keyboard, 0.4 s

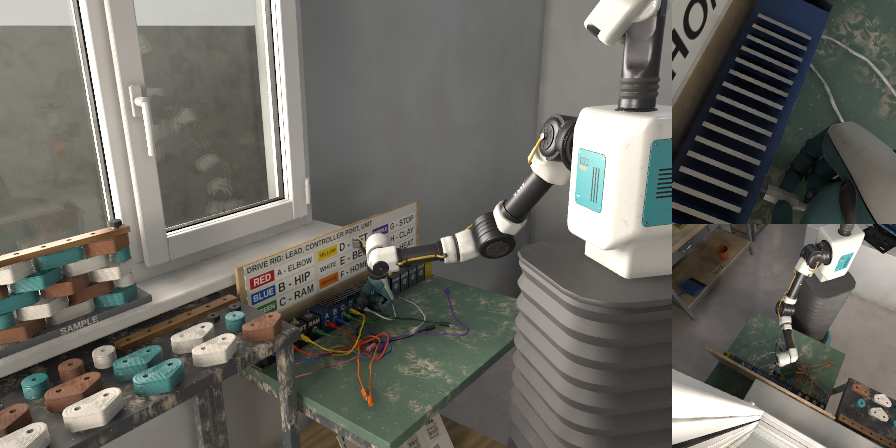R 53 754 1486, -53 83 -17, 63 53 57, 0, tips 17 35 106, 19 55 108, 6 45 63, -10 43 56, -22 42 51. Base. Camera 783, -1 30 95, 100 4 0

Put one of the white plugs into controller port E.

> a11 r2 w7 k2 e6 l3
